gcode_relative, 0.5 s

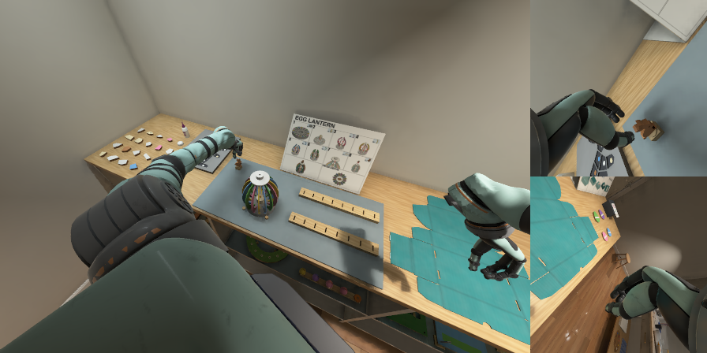R 488 -232 257, -36 -16 -92, 26 -96 7, 9, tips 13 28 105, 17 50 105, 4 50 105. L 448 643 110, -6 16 -98, -94 -34 1, 28, tips 13 -19 104, 17 -60 105, 3 -60 105. Base. Head 44 48. Camera 51 57 717, 48 46 -75, 69 -72 0

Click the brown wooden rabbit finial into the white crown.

T2 G91 G1 X-1.6 Y0.7 Z-45.2 A0.0 B0.0 C0.0 S22.0
T2 M100 (thumb) 0.0 -5.5 -0.2
T2 M100 (index) 0.0 3.9 -0.2
T2 M100 (middle) -0.1 1.9 0.0
